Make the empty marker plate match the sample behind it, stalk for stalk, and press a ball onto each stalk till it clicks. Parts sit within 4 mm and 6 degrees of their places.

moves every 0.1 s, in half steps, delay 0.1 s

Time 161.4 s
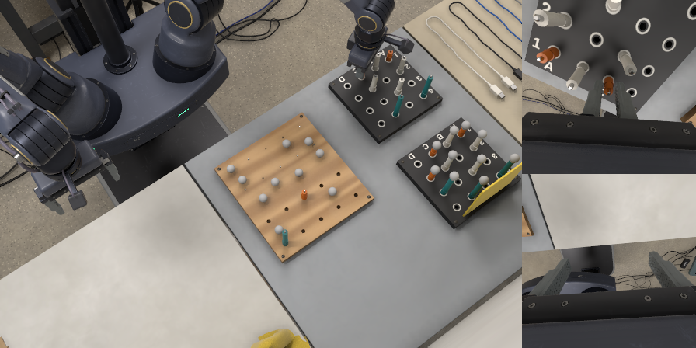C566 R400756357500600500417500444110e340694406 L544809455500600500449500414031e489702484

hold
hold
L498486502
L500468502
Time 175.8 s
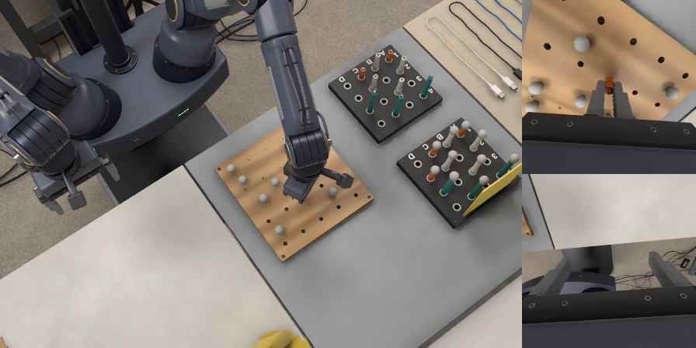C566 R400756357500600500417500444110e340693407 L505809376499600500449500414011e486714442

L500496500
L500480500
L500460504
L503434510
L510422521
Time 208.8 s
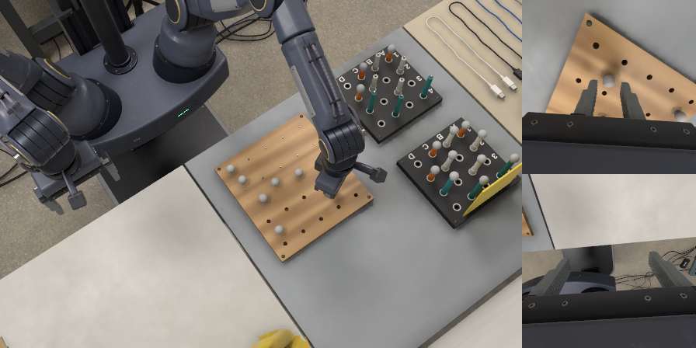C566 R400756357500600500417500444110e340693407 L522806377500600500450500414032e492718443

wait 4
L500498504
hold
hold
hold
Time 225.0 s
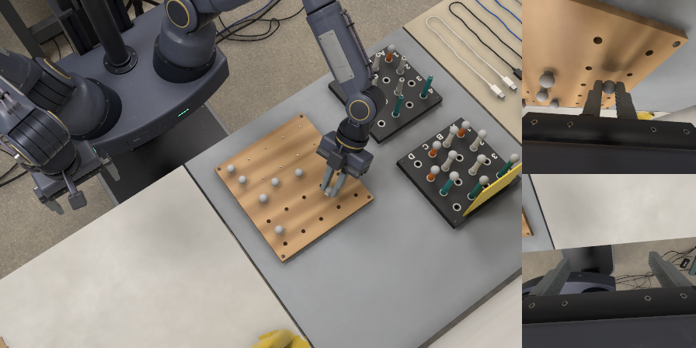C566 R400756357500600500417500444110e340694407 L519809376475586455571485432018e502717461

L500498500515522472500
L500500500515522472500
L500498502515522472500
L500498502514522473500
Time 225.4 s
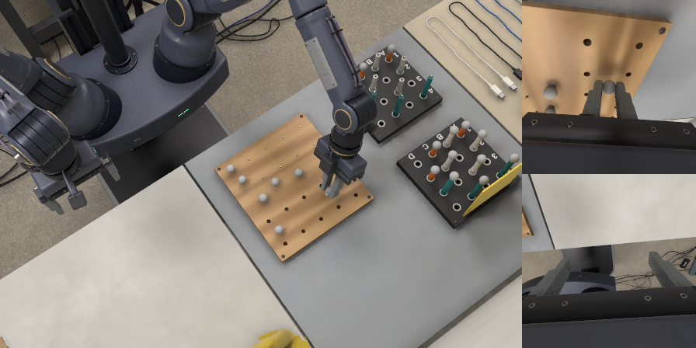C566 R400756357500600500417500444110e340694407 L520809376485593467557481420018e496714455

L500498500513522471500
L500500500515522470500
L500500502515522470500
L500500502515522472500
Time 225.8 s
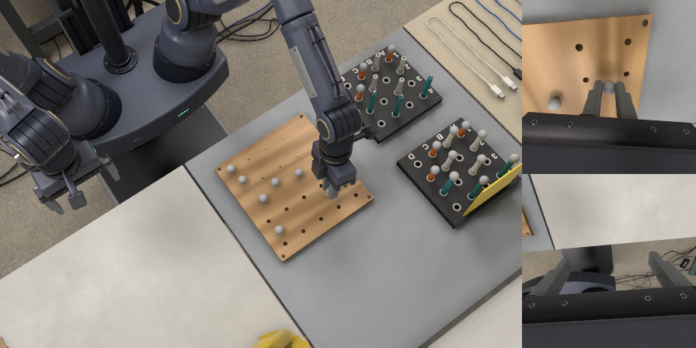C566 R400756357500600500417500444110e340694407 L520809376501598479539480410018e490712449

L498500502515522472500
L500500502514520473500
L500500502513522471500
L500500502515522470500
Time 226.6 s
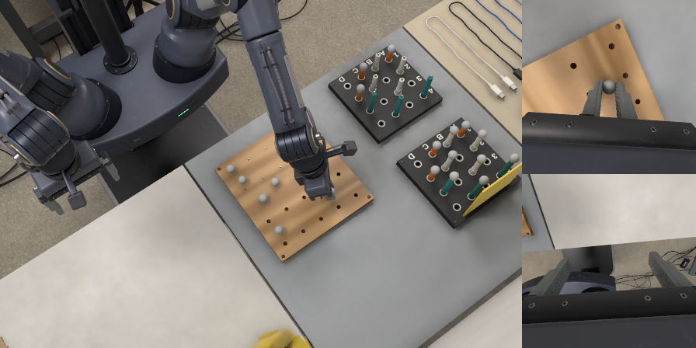C566 R400756357500600500417500444110e340694407 L520810376537592493501492400018e475709439

L500502502510516479500
L500504502507510485500
L498504502503506494500
L498502502502502498500
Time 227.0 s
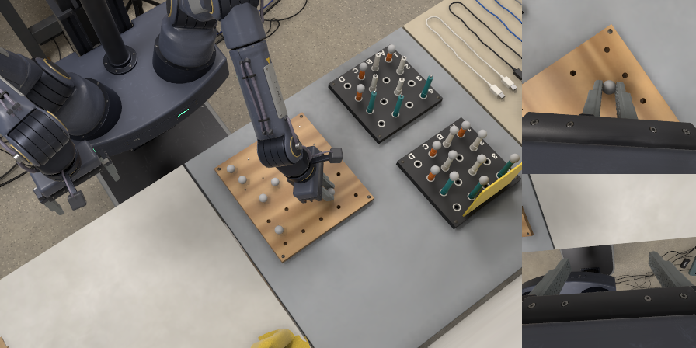C566 R400756357500600500417500444110e340694407 L520810376549587494490499401018e470709436

hold
hold
L500506502
L500512502500500500514
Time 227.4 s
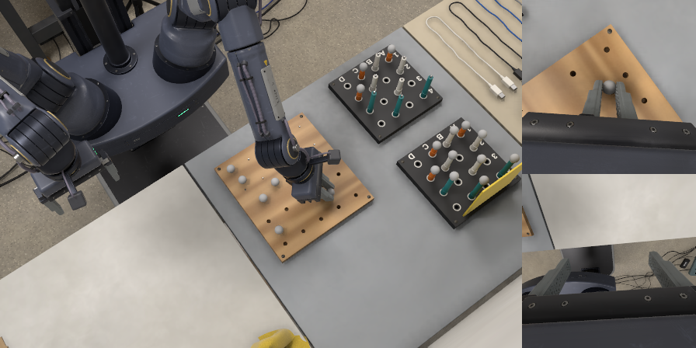C566 R400756357500600500417500444110e340694407 L520811376550587495490500401018e470710435

L500510502
hold
hold
hold
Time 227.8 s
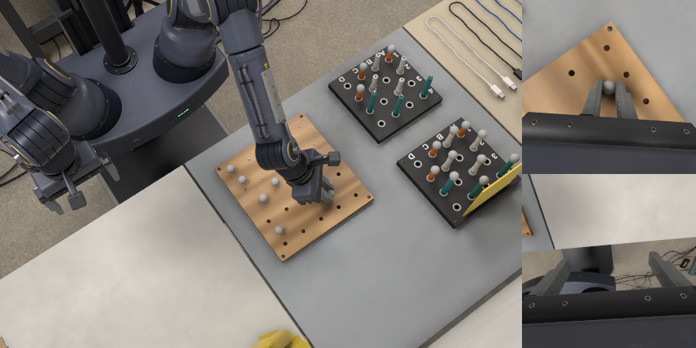C566 R400756357500600500417500444110e340694407 L520813376550587495490500401032e470710435

hold
L498496502
L498480502
L500464502
L500466500500504504500
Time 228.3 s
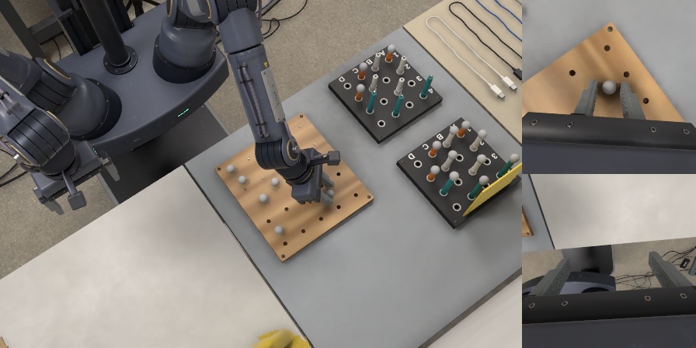C566 R400756357500600500417500444110e340694407 L520810376550587495490500401032e470709437

L500480500503508510500
L500490504506514518500
L498494502508520523500
L500494502509522527500
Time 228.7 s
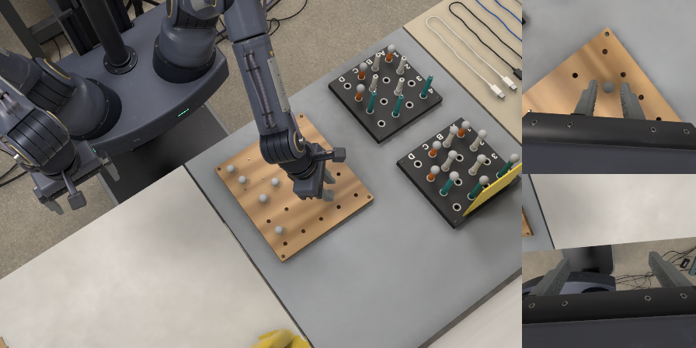C566 R400756357500600500417500444110e340694407 L520806376541591494482502402032e476708441

L500496502509524529500
L500498502509524531500
L500498502509524529500
L500500502509524529500
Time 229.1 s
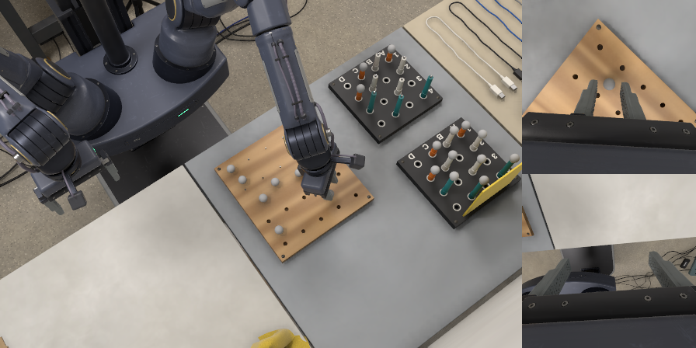C566 R400756357500600500417500444110e340694407 L520805376517598496462502408032e486712445

L500502502509522527500
L500504502506516522500
L498506500503510514500
hold
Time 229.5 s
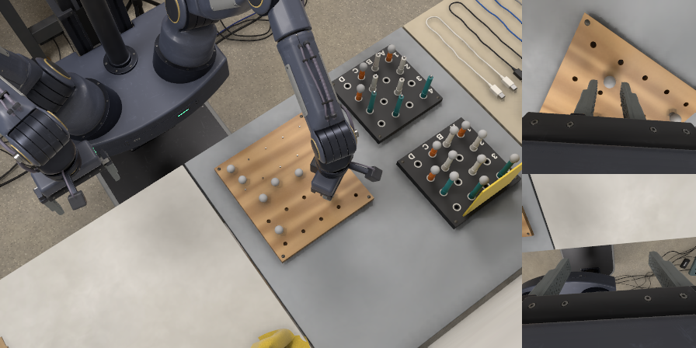C566 R400756357500600500417500444110e340694407 L520806376501600499451500413032e492718444

L498500502500502502500
hold
L500498502
L500502502
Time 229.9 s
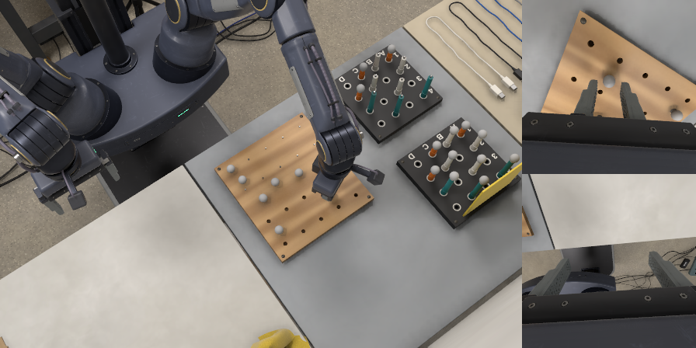C566 R400756357500600500417500444110e340694407 L520806376499600500450499414032e493718444

L498516502
L496530502
L498530502
L500520504
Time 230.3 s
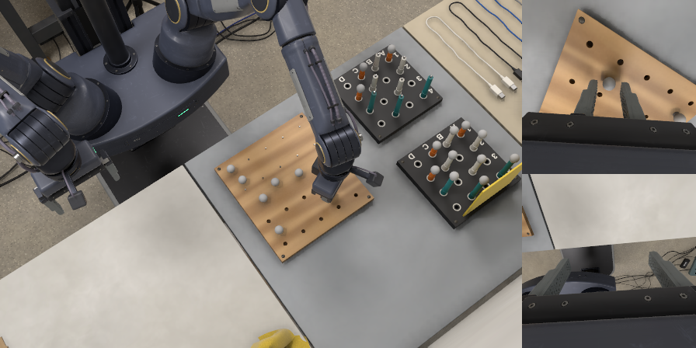C566 R400756357500600500417500444110e340694407 L520811376499600500450499414032e493720442

L500510502
L498502502
hold
L500498502500500500468
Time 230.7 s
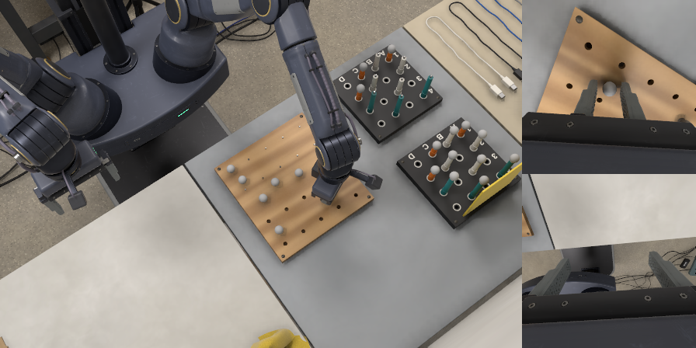C566 R400756357500600500417500444110e340694407 L520813376499600500450499414032e494720442

hold
hold
hold
hold
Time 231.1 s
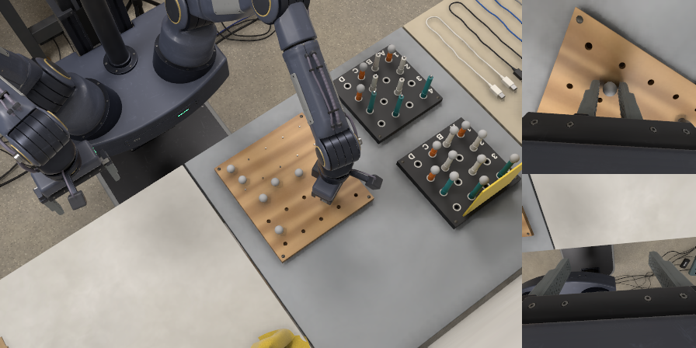C566 R400756357500600500417500444110e340694407 L520813376499600500450499414018e494720442

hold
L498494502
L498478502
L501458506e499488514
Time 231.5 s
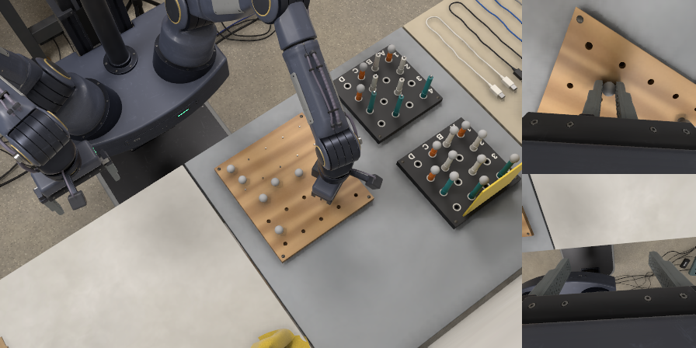C566 R400756357500600500417500444110e340694407 L520810376499600500450499414018e493720443

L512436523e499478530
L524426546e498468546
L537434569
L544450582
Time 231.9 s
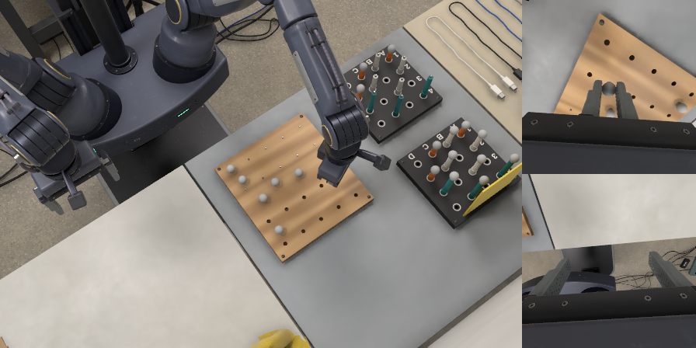C566 R400756357500600500417500444110e340693407 L527796387500600499450499414019e493713452

L549464590
L551472592
L551476594
L551476596
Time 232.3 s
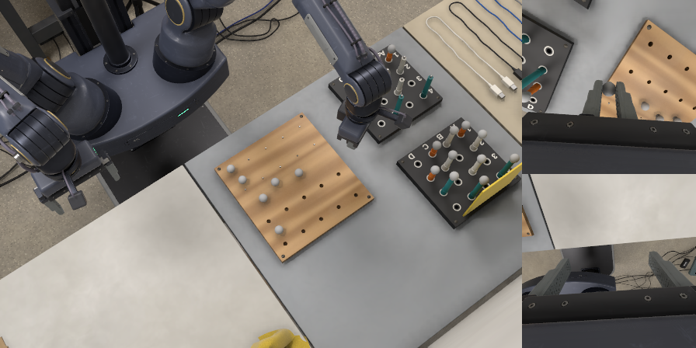C566 R400756357500600500417500444110e340693407 L538790407499600499450499414018e493708466

L551478596
L551478594
L553476593
L553476593
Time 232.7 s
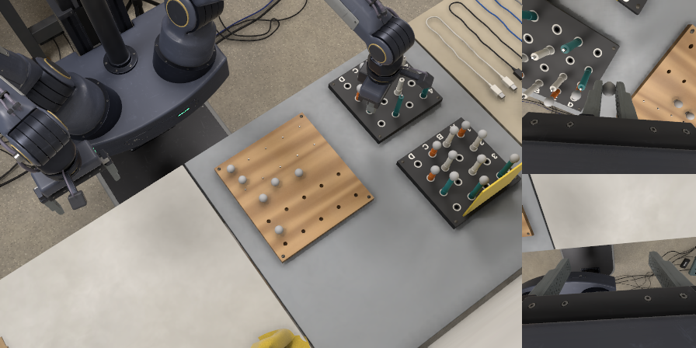C566 R400756357500600500417500444110e340693407 L548786425499600499450499414018e493706476

L549478594
L551478594
L553484595
L551496594
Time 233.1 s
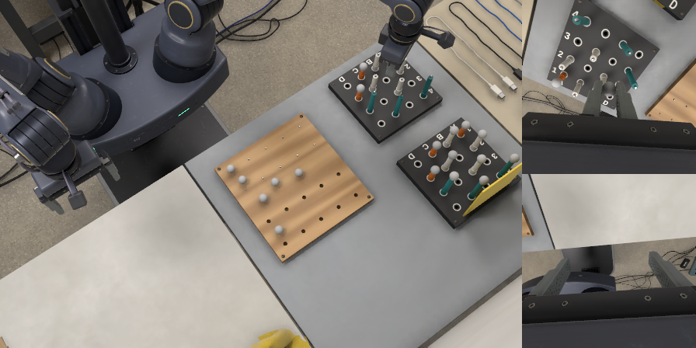C566 R400756357500600500417500444110e340693407 L561782447499600499450499414018e494706482

L544522586
L535546569
L522554540
L507546515
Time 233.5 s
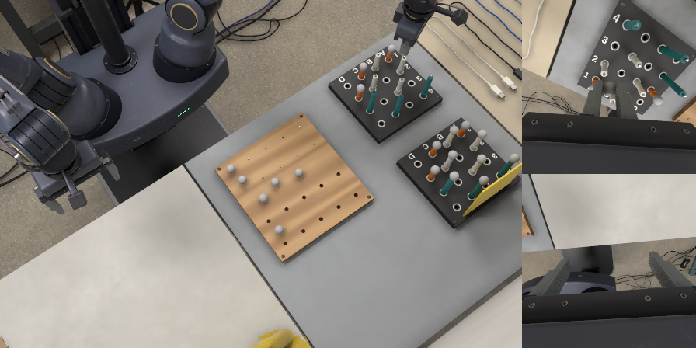C566 R400756357500600500417500444110e340693407 L568790459499600499450499414018e498709485

L498526502
L496508500
hold
hold
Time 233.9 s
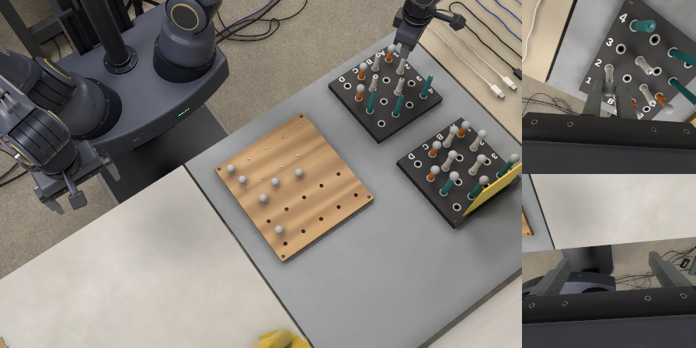C566 R400756357500600500417500444110e340693407 L568794459499600500450499414018e499710485

hold
hold
hold
L498496498
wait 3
L498506500
L498514500
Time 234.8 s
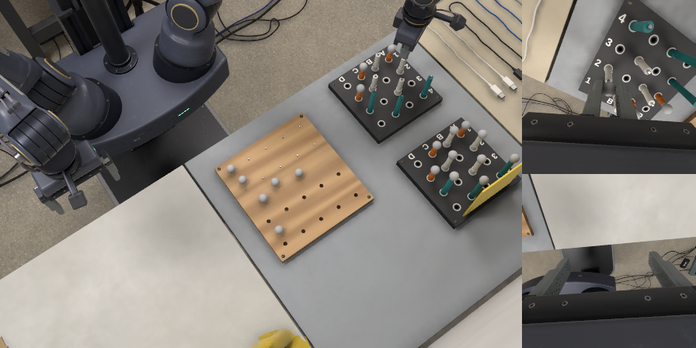C566 R400756357500600500417500444110e340693407 L568794458499600500450499414018e499710485

L498518502
L498516502
L496512500
L496506500
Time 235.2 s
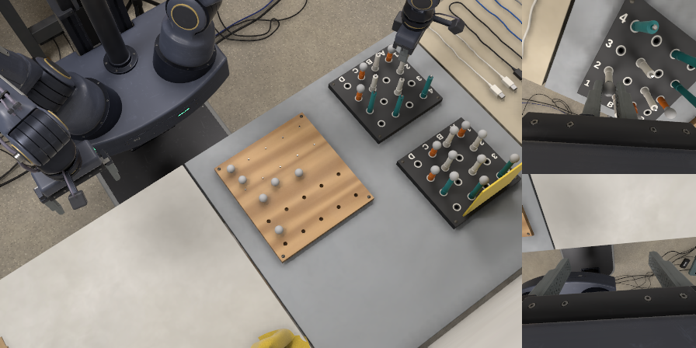C566 R400756357500600500417500444110e340693407 L568797459500600500450499414018e500711485

L498498500
L498490500
L498488500
hold
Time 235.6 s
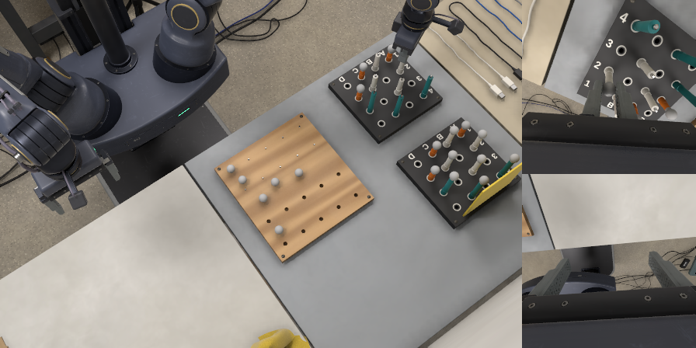C566 R400756357500600500417500444110e340693406 L568796459500600500450500414018e499710485

hold
hold
L496504500
L496510500
L498510500
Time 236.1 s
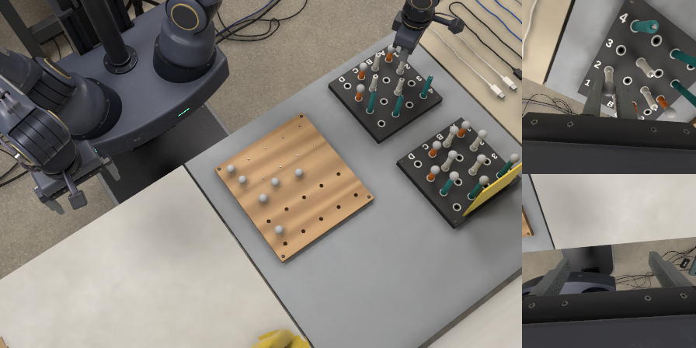C566 R400756357500600500417500444110e340693407 L568797459500600500450500414018e499711485

L498502500500500500515
L498502500500500500514
hold
hold
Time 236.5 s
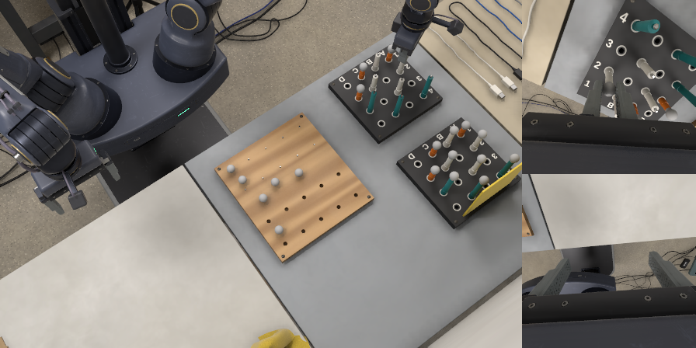C566 R400756357500600500417500444110e340693406 L568798459500600500450500414023e500711484

hold
L498500500
L498494500
L498478500
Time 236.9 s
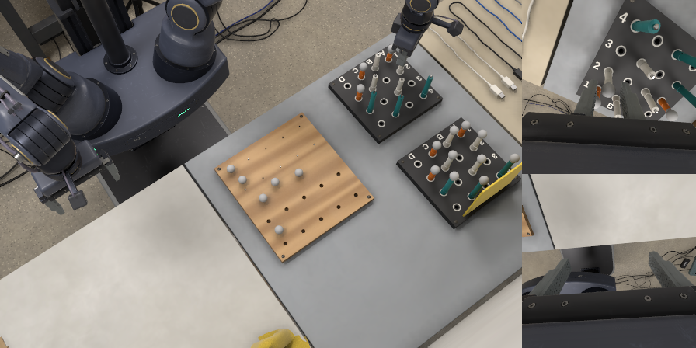C566 R400756357500600500417500444110e340693407 L568797459500600500450500414032e500711484

L496458498
L487436489
L473426474
L453450450
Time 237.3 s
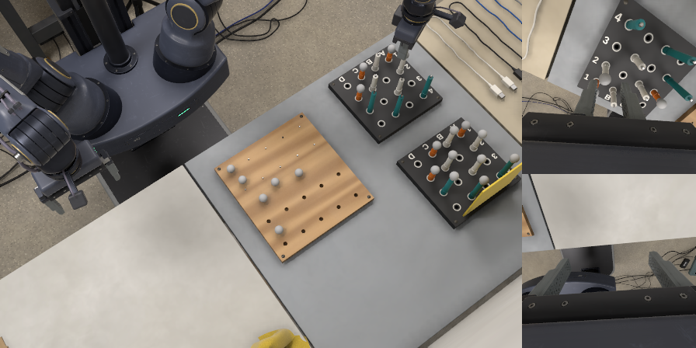C566 R400756357500600500417500444110e340693407 L565786456500600500450500414032e495707485

L433478430
L424502423e478484496
L427512425
L426516423
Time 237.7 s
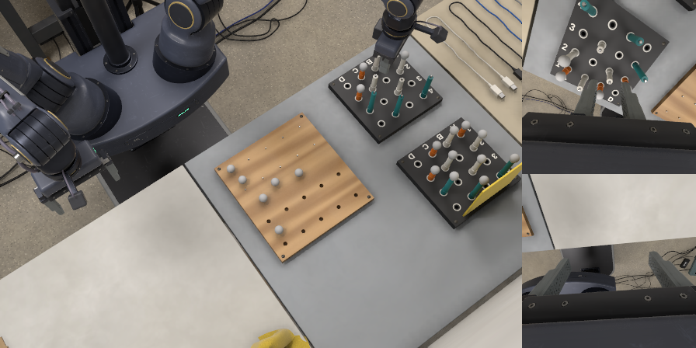C566 R400756357500600500417500444110e340694406 L549786438500600500450500414032e490703484

L426514423
L427514425
L429516424
L426518423
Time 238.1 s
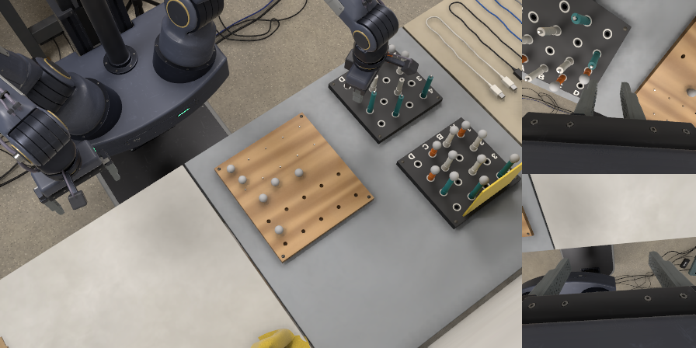C566 R400756357500600500417500444110e340694407 L535789423500600500450500414032e488702479

L429516424
L427514425
L427516425
L429520424
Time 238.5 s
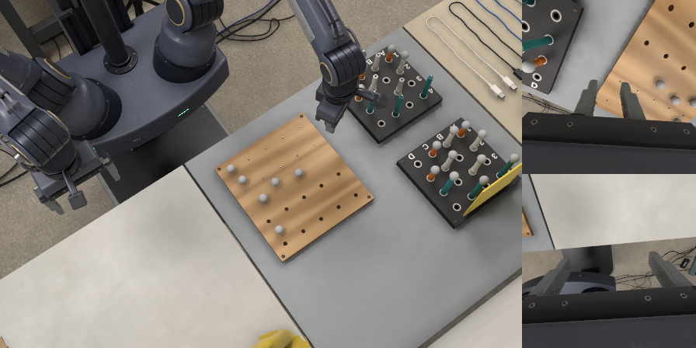C566 R400756357500600500417500444110e340694407 L519793407500600500450500414032e487702471

L427526425
L431536430
L442546439
L462550459
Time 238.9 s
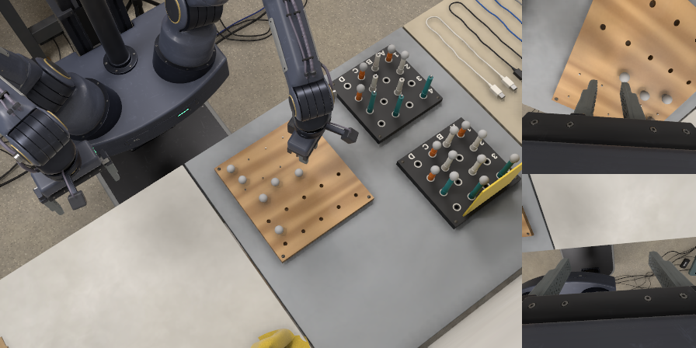C566 R400756357500600500417500444110e340694407 L504802391500600501450500414032e487706459

L482542484
L494524497
hold
hold
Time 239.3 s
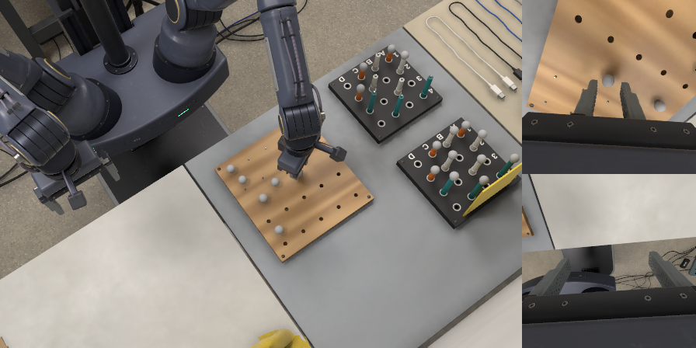C566 R400756357500600500417500444110e340694407 L503807389500600500450500414032e487708455

hold
hold
L500500504
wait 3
L498514502
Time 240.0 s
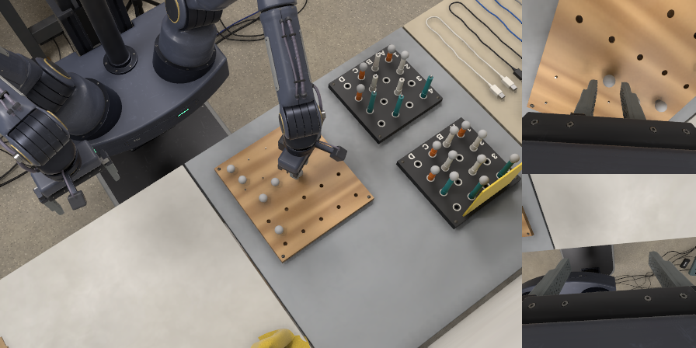C566 R400756357500600500417500444110e340694407 L503807390500600500450500414032e488708455

L498530502
L500530502
L500520502
L500510502
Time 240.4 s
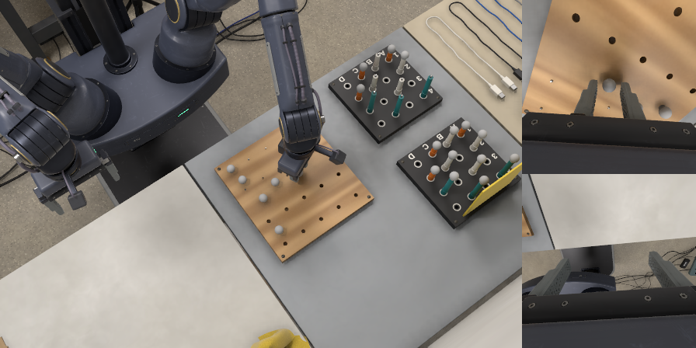C566 R400756357500600500417500444110e340694407 L503812390500600500450500414032e489709453

hold
hold
L498498502500500500468
hold
hold
